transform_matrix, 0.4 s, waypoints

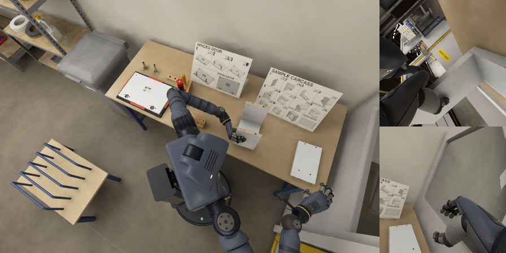R 498 -261 312, 60 30 -74, 78 -3 62, 49, tips 15 15 124, 21 79 126, 4 79 125, -13 80 121, -28 82 110. L 384 128 134, 71 -71 -3, 70 70 14, 9, tips 15 -35 124, 21 -60 125, 1 -57 125, -12 -56 122, -29 -54 109. Base. Camera 39 -175 1282, 5 41 -91, 92 -37 -11
right matrix: -0.171 0.782 0.600 0.498 0.952 -0.026 0.305 -0.261 0.253 0.623 -0.740 0.312; gripper: 0.049; thumb: 0.015 0.015 0.124; index: 0.021 0.079 0.126; middle: 0.004 0.079 0.125; ring: -0.013 0.080 0.121; little: -0.028 0.082 0.110
left matrix: 0.077 0.702 0.708 0.384 0.126 0.697 -0.705 0.128 -0.989 0.144 -0.034 0.134; gripper: 0.009; thumb: 0.015 -0.035 0.124; index: 0.021 -0.060 0.125; middle: 0.001 -0.057 0.125; ring: -0.012 -0.056 0.122; little: -0.029 -0.054 0.109
base: 0.000 0.000 0.000

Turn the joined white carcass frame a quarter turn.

right matrix: -0.170 0.782 0.600 0.498 0.952 -0.026 0.304 -0.261 0.253 0.623 -0.740 0.312; gripper: 0.050; middle: 0.004 0.078 0.125
left matrix: 0.097 0.699 0.708 0.381 0.099 0.702 -0.706 0.132 -0.990 0.138 -0.001 0.132; gripper: 0.000; thumb: 0.019 -0.078 0.098; index: 0.019 -0.032 0.112; middle: 0.005 -0.039 0.115; ring: -0.011 -0.049 0.119; little: -0.029 -0.053 0.109
